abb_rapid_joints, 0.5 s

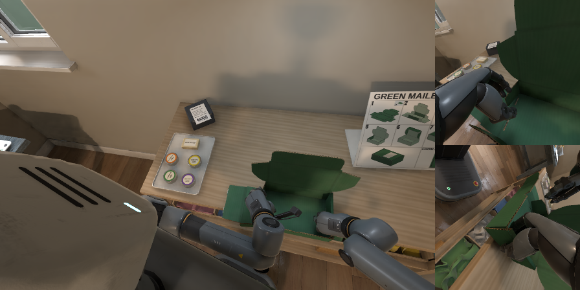R joints 22 80 -73 120 53 -20 -56, 420 -256 813, 49 -14 -86, -17 95 -25, 4, tips 19 40 122, 25 60 122, 6 59 123, -14 43 57. L joints 18 12 -80 101 -23 -110 144, 383 -42 879, 36 -18 -91, -52 -85 -4, 34, tips 17 -21 123, 26 -72 124, 6 -72 125, -13 -40 67. Torso joints 752. Base. Camera 112 -113 1649, 45 36 -82, 44 -89 -15
T_ROB_R: MoveAbsJ [22.5,80.0,-72.5,119.7,52.9,-20.2,-56.4], vmax, fine, tool0;
T_ROB_R: g_MoveTo 3.6;
T_ROB_R: Set_thumb [18.5,39.5,122.4];
T_ROB_R: Set_index [24.7,60.0,122.2];
T_ROB_R: Set_middle [5.6,59.3,122.8];
T_ROB_R: Set_ring [-13.6,43.1,56.9];
T_ROB_L: MoveAbsJ [17.9,11.6,-80.2,101.1,-22.9,-110.4,143.9], vmax, fine, tool0;
T_ROB_L: g_MoveTo 34.2;
T_ROB_L: Set_thumb [17.1,-21.4,123.1];
T_ROB_L: Set_index [25.9,-72.3,124.3];
T_ROB_L: Set_middle [5.6,-71.8,124.8];
T_ROB_L: Set_ring [-13.1,-40.3,66.7];
Set_torso [752.4];
Set_base [0.0,0.0,0.0];

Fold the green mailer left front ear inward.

T_ROB_R: MoveAbsJ [22.6,78.6,-72.9,118.1,52.9,-20.6,-56.5], vmax, fine, tool0;
T_ROB_R: g_MoveTo 0.0;
T_ROB_R: Set_thumb [23.0,75.1,102.2];
T_ROB_R: Set_index [24.0,46.9,117.0];
T_ROB_R: Set_middle [5.6,41.9,114.2];
T_ROB_R: Set_ring [-13.6,42.5,57.6];
T_ROB_L: MoveAbsJ [15.5,22.7,-84.9,112.4,-26.9,-102.0,131.6], vmax, fine, tool0;
T_ROB_L: g_MoveTo 33.9;
T_ROB_L: Set_thumb [17.2,-20.7,123.9];
T_ROB_L: Set_index [25.7,-71.9,124.3];
T_ROB_L: Set_middle [5.6,-72.0,124.8];
T_ROB_L: Set_ring [-13.1,-40.3,66.8];
